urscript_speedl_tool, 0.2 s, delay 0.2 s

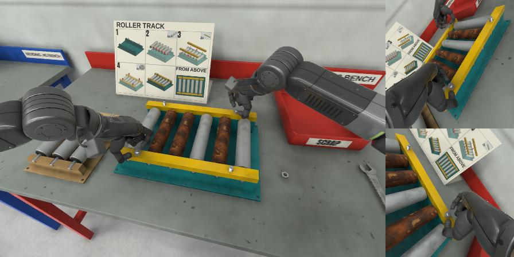R 134 384 457, 0 100 0, -30 0 95, 17, tips 17 25 106, 17 70 107, 6 43 74, -10 40 66, -21 39 60. L -163 384 297, 0 100 0, -68 0 -74, 17, tips 17 -25 106, 17 -70 107, 6 -44 74, -10 -40 66, -21 -39 60. Base. Camera 458, -2 71 71, 100 3 0

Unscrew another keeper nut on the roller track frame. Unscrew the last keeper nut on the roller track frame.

speedl(in_tool([0.003, -0.004, 0.005, 0.01, 0.00, 0.93]), a=5) # right
rq_move(209) # right
set_thumb([0.000, 0.000, 0.000]) # right
set_index([0.000, 0.000, 0.000]) # right
set_middle([0.000, 0.000, 0.000]) # right
set_ring([0.000, 0.000, 0.000]) # right
set_little([0.000, 0.000, 0.000]) # right
speedl(in_tool([-0.001, -0.003, 0.006, -0.01, 0.00, 0.92]), a=5) # left
rq_move(207) # left
set_thumb([0.000, 0.000, 0.000]) # left
set_index([0.000, 0.000, 0.000]) # left
set_middle([0.000, 0.000, 0.000]) # left
set_ring([0.000, 0.000, 0.000]) # left
set_little([0.000, 0.000, 0.000]) # left
set_base([0.000, 0.000, 0.00])
